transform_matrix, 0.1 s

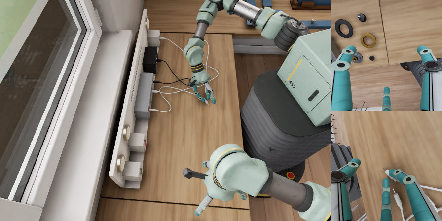R 371 -226 740, -12 60 -79, 15 -77 -61, 52, tips 0 -73 147, 14 6 150, -13 6 151. L 561 242 991, 0 0 -100, 0 -100 0, 142, tips 0 82 147, 71 -41 147, -71 -41 147. Base. Camera 716 337 1690, -11 -50 -86, -96 29 -4
right matrix: 0.981 0.153 -0.121 0.371 0.195 -0.774 0.603 -0.226 -0.001 -0.615 -0.789 0.740; gripper: 0.052; thumb: 0.000 -0.073 0.147; index: 0.014 0.006 0.150; middle: -0.013 0.006 0.151
left matrix: 1.000 0.001 -0.002 0.561 0.001 -1.000 0.001 0.242 -0.002 -0.001 -1.000 0.991; gripper: 0.142; thumb: 0.000 0.082 0.147; index: 0.071 -0.041 0.147; middle: -0.071 -0.041 0.147
base: 0.000 0.000 0.000

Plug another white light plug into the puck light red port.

right matrix: 0.981 0.154 -0.121 0.372 0.196 -0.774 0.603 -0.226 -0.001 -0.615 -0.789 0.753; gripper: 0.049; index: 0.012 0.005 0.150; middle: -0.011 0.005 0.151
left matrix: 1.000 0.000 -0.002 0.561 0.000 -1.000 0.000 0.242 -0.002 0.000 -1.000 0.991
